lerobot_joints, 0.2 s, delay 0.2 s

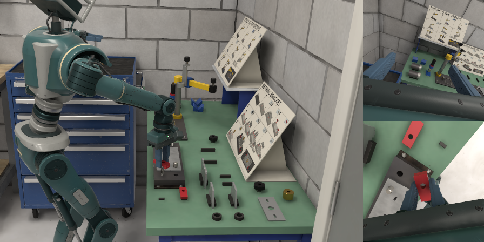R joints 66 120 -90 125 -93 66 80, 197 -500 95, -1 0 -100, -96 -28 1, 24. L joints -2 37 56 126 -85 77 -19, 386 400 357, 87 -48 -12, -47 -88 8, 110. Torso joints 418. Base. Camera -507 -1571 750, 55 75 -36, 82 -58 4
{"right_j1.pos": 65.7, "right_j2.pos": 119.6, "right_j3.pos": -90.5, "right_j4.pos": 125.2, "right_j5.pos": -92.9, "right_j6.pos": 66.0, "right_j7.pos": 80.1, "right_grip.pos": 21, "left_j1.pos": -1.7, "left_j2.pos": 36.7, "left_j3.pos": 55.6, "left_j4.pos": 126.1, "left_j5.pos": -84.6, "left_j6.pos": 76.9, "left_j7.pos": -19.1, "left_grip.pos": 100, "t1.pos": 417.6, "forward.pos": 0.0, "left.pos": 0.0, "turn_left.pos": 0.0}

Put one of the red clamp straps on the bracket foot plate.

{"right_j1.pos": 67.5, "right_j2.pos": 115.8, "right_j3.pos": -90.8, "right_j4.pos": 127.8, "right_j5.pos": -95.5, "right_j6.pos": 68.0, "right_j7.pos": 125.8, "right_grip.pos": 0, "left_j1.pos": -1.6, "left_j2.pos": 36.9, "left_j3.pos": 55.6, "left_j4.pos": 126.2, "left_j5.pos": -84.5, "left_j6.pos": 76.9, "left_j7.pos": -18.8, "left_grip.pos": 100, "t1.pos": 415.9, "forward.pos": 0.0, "left.pos": 0.0, "turn_left.pos": 0.0}
